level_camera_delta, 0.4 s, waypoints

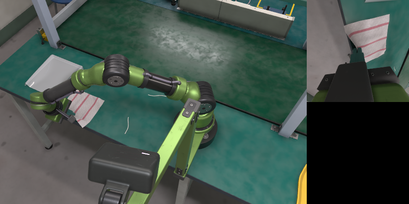R -349 938 626, 17 92 36, 39 -39 83, 2. Camera 1716, -1 81 59, 100 1 0

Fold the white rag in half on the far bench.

R512495525469500514498
